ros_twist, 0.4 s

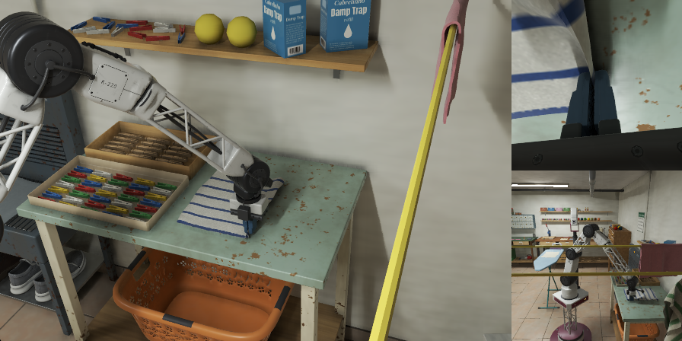R 753 187 880, 0 0 -100, 71 -71 0, 2. Camera 327 -921 1830, 32 78 -54, 91 -40 -4

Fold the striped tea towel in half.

twist: {linear: {x: 0.001, y: -0.002, z: 0.000}, angular: {x: 0.00, y: 0.00, z: 0.00}}
gripper: {position: 0.026}
